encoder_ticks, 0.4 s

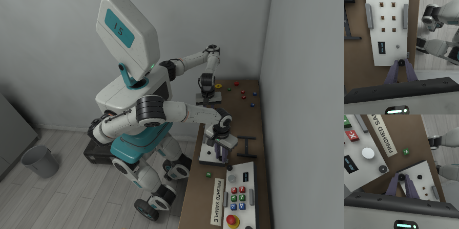R joints 125 -7 -136 86 -41 54 165, 445 19 50, 0 0 -100, -97 25 0, 23. L joints 80 67 -80 142 -91 94 -169, 286 236 51, 0 0 -100, -89 -46 0, 23. Torso joints 248. Base. Camera 664 -516 868, -48 57 -67, 84 53 -16
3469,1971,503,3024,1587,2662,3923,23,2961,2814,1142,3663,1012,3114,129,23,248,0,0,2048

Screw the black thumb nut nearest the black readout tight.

3471,1970,502,3025,1588,2660,3932,38,2960,2813,1143,3663,1012,3114,122,38,248,0,0,2048
